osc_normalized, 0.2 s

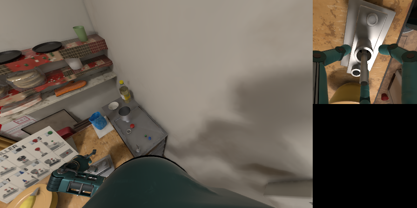R 280 377 974, 0 -1 -100, -99 -13 0, 62, tips 0 -39 152, 34 20 152, -34 19 153. Base. Head -10 50. Camera 105 -14 1731, 63 -11 -77, -18 -98 0

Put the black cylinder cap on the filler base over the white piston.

[-0.004, 0.001, 0.001, -0.004, 0.001, 0.635, 0.16, 0.000, 0.000, 0.000, 0.000, 0.000, 0.000, 0.000, 0.000, 0.000, 0.000, 0.000, 0.000, 0.000, 0.000]
